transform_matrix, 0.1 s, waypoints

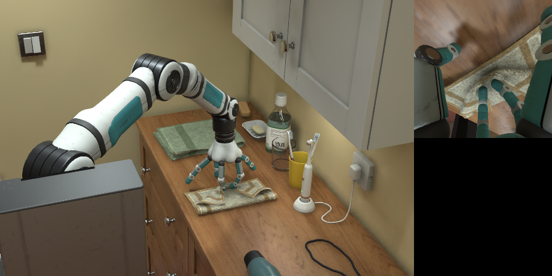R 460 -529 888, -12 0 -99, -99 -3 12, 62, tips 0 -69 146, 112 -37 129, 14 19 146, -14 19 146, -111 -36 130. Camera -1036 70 1982, 82 -29 -50, -33 -94 1
matrix: 0.034 -0.992 -0.121 0.460 -0.999 -0.034 0.000 -0.529 -0.004 0.121 -0.993 0.888; gripper: 0.062; thumb: 0.000 -0.069 0.146; index: 0.112 -0.037 0.129; middle: 0.014 0.019 0.146; ring: -0.014 0.019 0.146; little: -0.111 -0.036 0.130

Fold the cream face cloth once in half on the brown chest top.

matrix: 0.036 -0.998 0.057 0.415 -0.999 -0.036 -0.001 -0.528 0.004 -0.057 -0.998 0.889; thumb: 0.000 -0.069 0.147
